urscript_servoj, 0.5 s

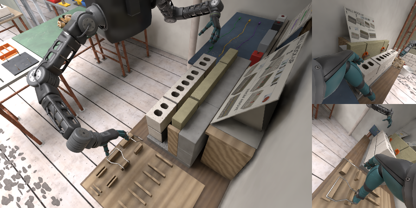R joints 13 67 -21 81 109 -79 -109, 450 -458 882, 18 5 -98, -14 99 3, 96, tips 15 -10 124, 21 103 125, 4 103 126, -12 104 122. L joints -29 34 45 122 103 -86 -5, 323 370 1040, -14 -70 -70, -96 27 -9, 96, tips 15 12 123, 21 -106 124, 4 -106 125, -13 -107 122. Torso joints 400. Base. Camera 905 -542 1672, -50 39 -78, 67 74 -6
servoj([0.2273, 1.1612, -0.3673, 1.4180, 1.8961, -1.3787, -1.9069]) # right
rq_move(0) # right
set_thumb([0.015, -0.010, 0.124]) # right
set_index([0.021, 0.103, 0.125]) # right
set_middle([0.004, 0.103, 0.126]) # right
set_ring([-0.012, 0.104, 0.122]) # right
servoj([-0.5077, 0.5987, 0.7921, 2.1258, 1.7946, -1.4932, -0.0891]) # left
rq_move(0) # left
set_thumb([0.015, 0.012, 0.123]) # left
set_index([0.021, -0.106, 0.124]) # left
set_middle([0.004, -0.106, 0.125]) # left
set_ring([-0.013, -0.107, 0.122]) # left
set_torso([0.400])
set_base([0.000, 0.000, 0.0000])

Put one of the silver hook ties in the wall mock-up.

servoj([0.3090, 1.0250, -0.4498, 1.1626, 1.7865, -1.4354, -2.0214]) # right
set_base([0.000, 0.000, 0.0001])
